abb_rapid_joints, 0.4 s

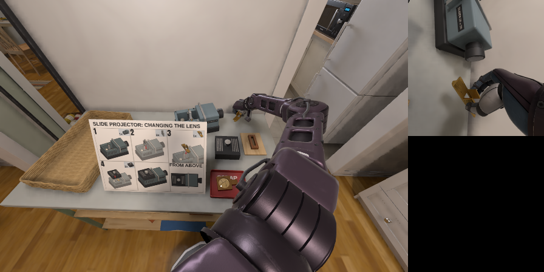R joints 10 83 -34 57 107 -21 -52, 395 -680 82, 4 -45 -89, 100 6 2, 21, tips 13 21 105, 20 55 105, 5 55 106, -8 35 48, -18 34 44. Torso joints 671. Base. Head -48 47. Camera 103 -63 611, 45 -50 -74, -74 -67 0
MoveAbsJ [10.0,82.7,-34.4,57.1,107.0,-20.7,-51.6], vmax, fine, tool0;
g_MoveTo 21.4;
Set_thumb [12.6,20.8,104.8];
Set_index [19.8,54.7,105.5];
Set_middle [4.8,54.9,105.6];
Set_ring [-8.0,34.5,48.3];
Set_little [-17.7,33.5,43.8];
Set_torso [670.6];
Set_base [0.0,0.0,0.0];
Set_head [-47.8,47.4];

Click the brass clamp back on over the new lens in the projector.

MoveAbsJ [6.7,90.4,-25.7,65.3,126.1,-30.1,-73.1], vmax, fine, tool0;
g_MoveTo 6.8;
Set_thumb [13.6,34.1,101.8];
Set_index [19.0,47.5,103.6];
Set_middle [4.7,49.4,103.5];
Set_ring [-8.9,35.7,47.2];
Set_little [-17.7,34.7,42.8];
Set_base [0.0,0.1,0.0];
